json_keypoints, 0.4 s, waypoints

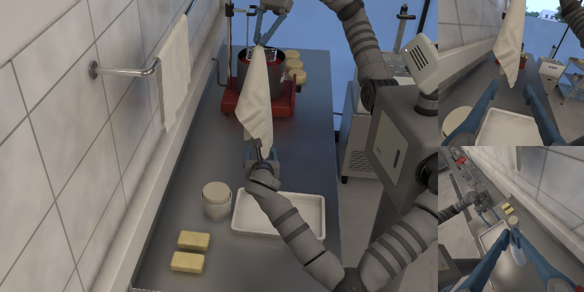R 443 -337 545, 47 53 -71, 73 -69 -3, 2. L 476 -98 273, -18 -94 -28, -98 18 1, 59. Camera 731 1034 1168, -9 -80 -60, -99 12 -2
{"right": {"points": [387.3, -400.6, 629.5, 435.3, -329.4, 544.9, 451.3, -344.5, 544.2]}, "left": {"points": [496.8, 14.9, 306.5, 436.9, -91.3, 273.8, 514.2, -105.6, 273.0]}}

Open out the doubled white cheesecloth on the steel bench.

{"right": {"points": [411.1, -400.1, 645.4, 434.3, -313.8, 564.8, 452.7, -321.6, 564.1]}, "left": {"points": [521.6, 15.8, 306.2, 453.3, -86.4, 277.1, 529.3, -106.6, 276.3]}}
